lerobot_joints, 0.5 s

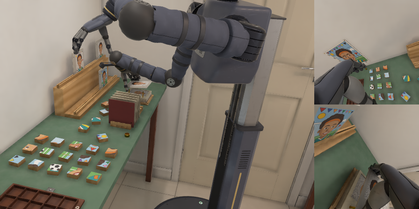R joints 9 13 25 91 -36 -114 65, 323 -522 851, -33 10 -94, -36 -93 3, 96, tips 16 -21 118, 21 115 119, 4 109 125, -13 111 119, -28 103 103. L joints 99 16 -85 106 64 -94 88, 508 -30 1182, 0 0 -100, -100 0 0, 96, tips 15 12 123, 21 -106 124, 4 -106 125, -13 -107 122, -28 -104 102. Torso joints 795. Base. Camera 466 1025 1470, -17 -89 -42, -98 15 8
{"right_j1.pos": 8.6, "right_j2.pos": 13.0, "right_j3.pos": 25.0, "right_j4.pos": 90.6, "right_j5.pos": -36.1, "right_j6.pos": -113.6, "right_j7.pos": 64.7, "right_grip.pos": 100, "right_thumb_x.pos": 15.9, "right_thumb_y.pos": -21.1, "right_thumb_z.pos": 117.6, "right_index_x.pos": 20.7, "right_index_y.pos": 115.0, "right_index_z.pos": 119.0, "right_middle_x.pos": 4.2, "right_middle_y.pos": 108.9, "right_middle_z.pos": 124.6, "right_ring_x.pos": -12.8, "right_ring_y.pos": 111.4, "right_ring_z.pos": 119.0, "right_little_x.pos": -28.1, "right_little_y.pos": 103.5, "right_little_z.pos": 102.7, "left_j1.pos": 99.4, "left_j2.pos": 15.6, "left_j3.pos": -85.2, "left_j4.pos": 105.7, "left_j5.pos": 63.6, "left_j6.pos": -94.2, "left_j7.pos": 88.0, "left_grip.pos": 100, "left_thumb_x.pos": 15.0, "left_thumb_y.pos": 12.0, "left_thumb_z.pos": 123.1, "left_index_x.pos": 21.1, "left_index_y.pos": -105.6, "left_index_z.pos": 124.2, "left_middle_x.pos": 4.0, "left_middle_y.pos": -106.2, "left_middle_z.pos": 125.3, "left_ring_x.pos": -12.6, "left_ring_y.pos": -106.9, "left_ring_z.pos": 121.5, "left_little_x.pos": -28.2, "left_little_y.pos": -104.4, "left_little_z.pos": 102.2, "t1.pos": 794.7, "forward.pos": 0.0, "left.pos": 0.0, "turn_left.pos": 0.0}

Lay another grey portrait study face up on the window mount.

{"right_j1.pos": 5.7, "right_j2.pos": 11.3, "right_j3.pos": 25.8, "right_j4.pos": 95.6, "right_j5.pos": -35.4, "right_j6.pos": -109.7, "right_j7.pos": 67.4, "right_grip.pos": 100, "right_thumb_x.pos": 12.8, "right_thumb_y.pos": -17.7, "right_thumb_z.pos": 118.9, "right_index_x.pos": 20.9, "right_index_y.pos": 109.8, "right_index_z.pos": 121.2, "right_middle_x.pos": 4.3, "right_middle_y.pos": 102.9, "right_middle_z.pos": 125.8, "right_ring_x.pos": -12.5, "right_ring_y.pos": 105.9, "right_ring_z.pos": 120.7, "right_little_x.pos": -28.2, "right_little_y.pos": 104.4, "right_little_z.pos": 102.5, "left_j1.pos": 99.3, "left_j2.pos": 15.6, "left_j3.pos": -85.2, "left_j4.pos": 105.8, "left_j5.pos": 63.6, "left_j6.pos": -94.2, "left_j7.pos": 88.0, "left_grip.pos": 100, "left_thumb_x.pos": 15.0, "left_thumb_y.pos": 12.0, "left_thumb_z.pos": 123.1, "left_index_x.pos": 21.1, "left_index_y.pos": -105.6, "left_index_z.pos": 124.2, "left_middle_x.pos": 4.0, "left_middle_y.pos": -106.2, "left_middle_z.pos": 125.3, "left_ring_x.pos": -12.6, "left_ring_y.pos": -106.9, "left_ring_z.pos": 121.5, "left_little_x.pos": -28.2, "left_little_y.pos": -104.3, "left_little_z.pos": 102.2, "t1.pos": 794.7, "forward.pos": 0.0, "left.pos": 0.0, "turn_left.pos": 0.0}
